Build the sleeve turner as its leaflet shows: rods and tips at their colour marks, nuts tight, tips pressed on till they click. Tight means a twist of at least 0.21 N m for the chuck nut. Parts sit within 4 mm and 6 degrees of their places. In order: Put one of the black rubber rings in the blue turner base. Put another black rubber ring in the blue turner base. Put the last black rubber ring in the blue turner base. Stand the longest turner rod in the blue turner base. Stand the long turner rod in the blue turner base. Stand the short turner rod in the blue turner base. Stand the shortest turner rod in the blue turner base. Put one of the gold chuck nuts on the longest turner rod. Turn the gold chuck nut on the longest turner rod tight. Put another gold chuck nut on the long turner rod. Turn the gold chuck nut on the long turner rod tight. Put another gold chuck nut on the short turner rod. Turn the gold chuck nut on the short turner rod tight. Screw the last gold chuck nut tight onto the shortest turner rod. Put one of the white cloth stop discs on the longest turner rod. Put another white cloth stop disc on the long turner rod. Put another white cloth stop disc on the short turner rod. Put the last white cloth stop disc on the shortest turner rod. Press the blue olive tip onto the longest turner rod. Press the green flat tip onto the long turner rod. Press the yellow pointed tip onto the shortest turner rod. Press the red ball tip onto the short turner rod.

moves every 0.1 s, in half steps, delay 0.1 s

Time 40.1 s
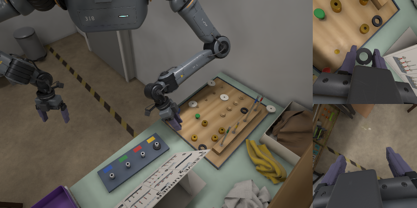C551 R382687384498597475400500509094e315593417 L525697380552581473480481404038e569635446

L420496417495526503500
L417496420495526503500
L414494421494526500500
L414496427494524500500
L414498429495526503500
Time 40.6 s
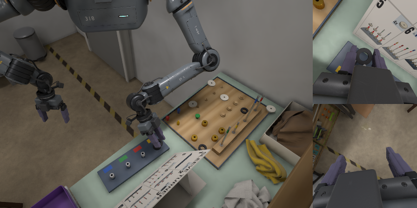C551 R382687384498597475400500509094e315593417 L500695355542579456455476414038e554640429

L413504433495526503500
L407508436496526501500
L402510438496526501500
L401512442494526500500
L406512446493524502500
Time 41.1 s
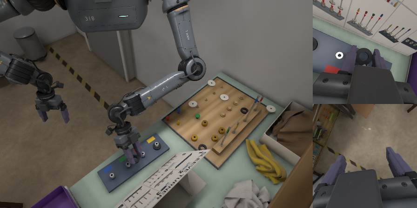C551 R382687384498597475400500509094e315593417 L474697338530577444436473428038e537640415

L412512448495522503500
L423518458497520501500
L440522470497516501500
L465524484497510501500
L485520493
